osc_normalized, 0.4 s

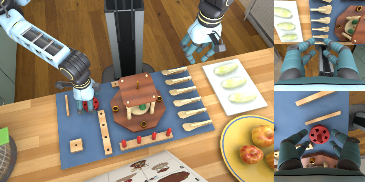R 508 -152 41, 0 0 -100, -99 11 0, 58, tips 18 -37 131, 19 37 131, -19 37 131, -19 -37 131. L 470 211 230, 0 0 -100, 18 -98 1, 20, tips 19 18 131, 19 -18 131, -19 -17 131, -19 18 131. Base. Camera 886 -4 738, -51 4 -86, 8 100 0

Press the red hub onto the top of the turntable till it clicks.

[0.001, -0.007, -0.055, 0.000, 0.000, 0.000, -0.04, 0.000, 0.000, 0.000, 0.000, 0.000, 0.000, 0.000, 0.000, 0.000, 0.000, 0.000, 0.000, 0.000, 0.000, 0.000, 0.000, 0.000, 0.000, 0.64, 0.000, 0.000, 0.000, 0.000, 0.000, 0.000, 0.000, 0.000, 0.000, 0.000, 0.000, 0.000, 0.000, 0.000, 0.000]
